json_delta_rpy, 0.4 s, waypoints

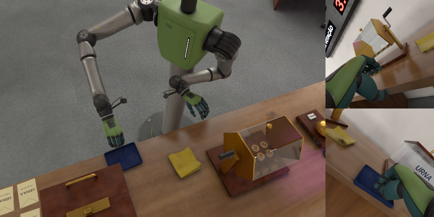R 597 39 45, 18 35 -92, 39 83 39, 0, tips 12 51 120, 21 49 124, 3 54 124, -12 50 120, -27 53 110. L 223 257 45, 12 63 -76, -16 -75 -65, 54, tips 15 -12 124, 21 -81 125, 4 -81 125, -13 -82 122, -28 -84 110. Camera 928 447 1094, -49 -29 -82, -59 81 6

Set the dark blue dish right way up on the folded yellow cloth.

{"right": {"position": {"x": 11.5, "y": 15.9, "z": -3.0}, "rotation": {"roll": -5.4, "pitch": 2.9, "yaw": -0.7}, "grip": 1.00, "thumb": {"thumb_x": 0.6, "thumb_y": -76.1, "thumb_z": -5.0}, "index": {"index_x": 2.2, "index_y": 68.7, "index_z": -6.4}, "middle": {"middle_x": -0.1, "middle_y": 66.9, "middle_z": -7.7}, "ring": {"ring_x": -0.6, "ring_y": 67.5, "ring_z": -4.8}, "little": {"little_x": -2.8, "little_y": 61.1, "little_z": -14.0}}, "left": {"position": {"x": 0.0, "y": 0.1, "z": 0.0}, "thumb": {"thumb_x": -0.1, "thumb_y": -0.1, "thumb_z": 0.0}, "middle": {"middle_x": 0.0, "middle_y": -0.7, "middle_z": -0.1}, "ring": {"ring_x": 0.0, "ring_y": -0.2, "ring_z": 0.0}}}
